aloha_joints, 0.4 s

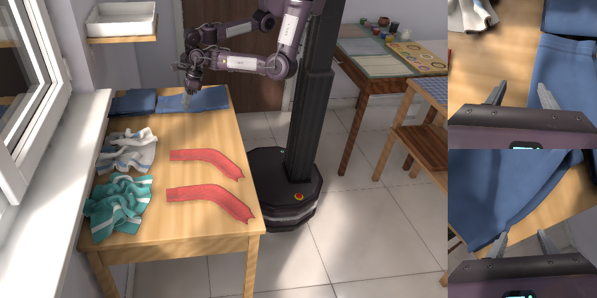R joints 0 1 -22 90 16 -89 -62, 439 -111 821, 3 -1 -100, 93 -37 3, 60. L joints 9 14 -46 87 25 -76 25, 484 111 820, 34 19 -92, 10 -98 -17, 63. Torso joints 849. Base. Camera 447 1342 1577, -8 -77 -64, -99 10 0
[0.161, 0.247, -0.795, 1.523, 0.430, -1.331, 0.444, 0.57, 0.007, 0.017, -0.383, 1.574, 0.278, -1.546, -1.084, 0.55, 0.849, 0.000, 0.000, 0.000]

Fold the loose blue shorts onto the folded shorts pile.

[0.073, 0.238, -0.663, 1.596, 0.219, -1.297, 0.270, 0.57, -0.008, -0.004, -0.359, 1.583, 0.237, -1.540, -1.133, 0.55, 0.849, 0.000, 0.000, 0.000]
